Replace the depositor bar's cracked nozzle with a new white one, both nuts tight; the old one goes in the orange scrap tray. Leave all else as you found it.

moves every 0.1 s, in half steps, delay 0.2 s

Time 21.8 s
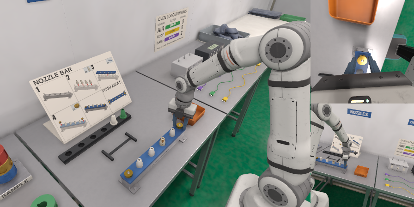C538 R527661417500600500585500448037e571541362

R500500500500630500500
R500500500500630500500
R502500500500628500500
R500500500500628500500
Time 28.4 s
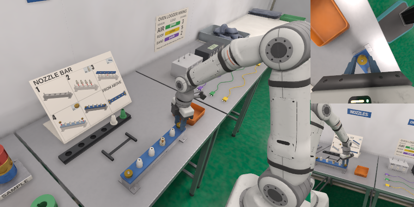C538 R528660417500600500530500405037e572541362

R500500500500626500500
R502500500500626500500
R502500498500624500500
R500500498500626500500
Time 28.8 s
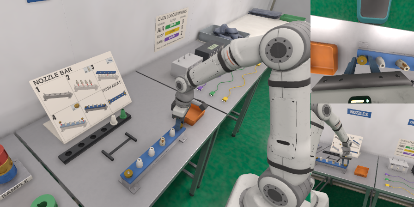C538 R528661418500600500447501415037e571541362

R500500500500626500500
R500500502500626500500
R500498502500624500500
R498498500500624502500
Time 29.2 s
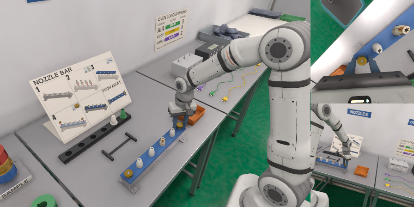C538 R528661417501600500401501485037e571541362

R500500500502626502500
R500500500500626500500
R500498500500626500500
R500498500500624500500
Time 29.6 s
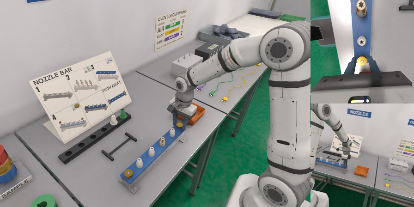C538 R528661417500600500424500565037e571541362

R502500500500616500480
R500500500500578500500
R500500500
hold
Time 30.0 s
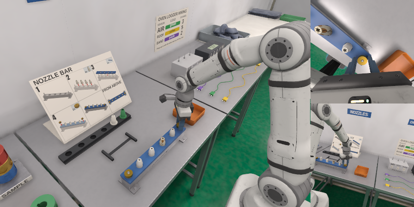C538 R528660417500600500496500600030e571541362

hold
hold
R500500500500454500500
R500500500500408500500
R500500500500382500500
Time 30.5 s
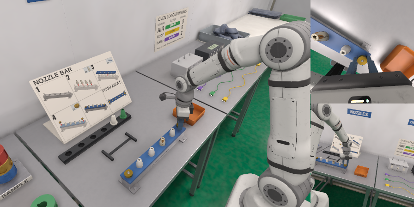C538 R528660417500600500501500600029e571541362

R500500500500380500500
R500500500500380500500
R500500500500380500500
R500500500500380500500
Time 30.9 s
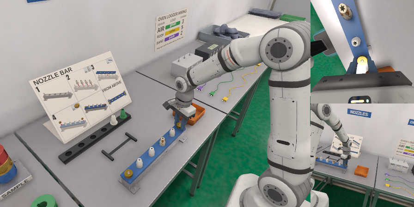C538 R528660417500600500437500578029e571541362

R500500500500378500500
R500500500500378500500
R500500500500380500500
R500500500500380500500
